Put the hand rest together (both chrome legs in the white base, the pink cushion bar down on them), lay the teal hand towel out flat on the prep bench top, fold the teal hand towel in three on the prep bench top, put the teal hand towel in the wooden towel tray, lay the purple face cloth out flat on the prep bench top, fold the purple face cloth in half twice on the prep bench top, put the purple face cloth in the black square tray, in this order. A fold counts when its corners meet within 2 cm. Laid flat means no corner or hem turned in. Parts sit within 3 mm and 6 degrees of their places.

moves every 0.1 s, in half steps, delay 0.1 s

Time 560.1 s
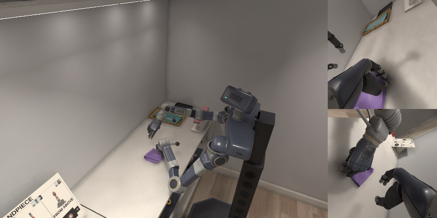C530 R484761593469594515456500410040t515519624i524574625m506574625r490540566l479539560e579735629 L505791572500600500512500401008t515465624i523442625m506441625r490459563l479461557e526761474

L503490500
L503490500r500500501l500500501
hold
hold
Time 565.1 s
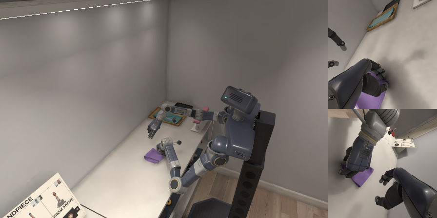C530 R484761593469594515456500410040t515519624i524574625m506574625r490540566l479539560e579736629 L507791573500600500524500403011t515465623i523438625m506440624r490460564l479461558e527763475

Lr500500497l501500497
Li500501500m500502500
Lt500497499i500502500m500502500r500500497
Lm500503500r500500497l500500498
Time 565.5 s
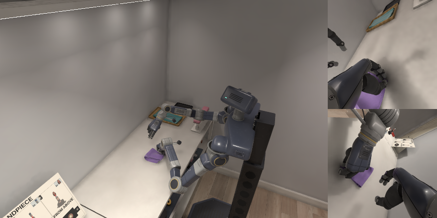C530 R484761593469594515456500410040t515519624i524574625m506574625r490540566l479539560e579736629 L507791573500600501524501403003t515459622i523441624m506441624r490460561l480461555e527763475

Ll500500498
Lr500499498
Lt500501501r500499498l500499499
Lt500503501i501500500m500499500
Lt500504502r499498500l500499500
Lt500504502i501499501m500499501r499499501l500499501
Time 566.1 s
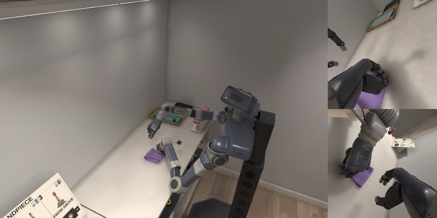C530 R484761593469594515456500410040t515519624i524574625m506574625r490540566l479539560e579736629 L507791573500600501524501403001t516458622i523442624m506443624r490459557l479460552e527763475

Lt500504502m500499501r500500503l500500502
Lr500501503l500500503
Lr500501503l500501503
hold
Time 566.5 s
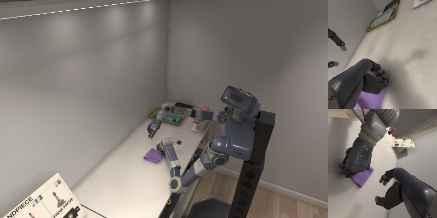C530 R484761593469594515456500410040t515519624i524574625m506574625r490540566l479539560e579736629 L507791573500600501524501403002t515459623i524442625m506443624r490459560l479460555e527763475

L501502499t500504501r500500502
L501500499r500500502l500500502
L501496499t500505502m500499501r500501503
L501492499t500504501r500501503
L503490497t500504501r500500502l500500502
